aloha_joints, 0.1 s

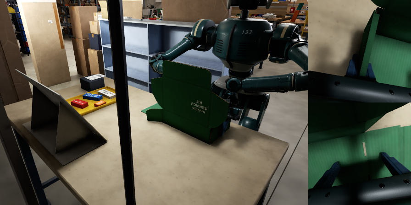R joints 58 28 -70 100 -125 94 -117, 461 -93 23, 14 1 -99, 3 -100 0, 104. L joints 78 41 -102 115 -131 72 -96, 455 137 22, 40 -1 -92, 0 -100 1, 13. Torso joints 368. Base. Camera 1195 443 527, -66 -61 -43, -67 74 -1
[1.362, 0.717, -1.778, 2.009, -2.282, 1.252, -1.684, 0.12, 1.005, 0.489, -1.224, 1.748, -2.175, 1.637, -2.041, 0.95, 0.368, 0.000, 0.000, 0.000]

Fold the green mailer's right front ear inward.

[1.343, 0.712, -1.792, 1.990, -2.324, 1.235, -1.671, 0.12, 0.961, 0.651, -1.149, 1.883, -2.096, 1.631, -2.079, 0.82, 0.367, 0.000, 0.000, 0.000]
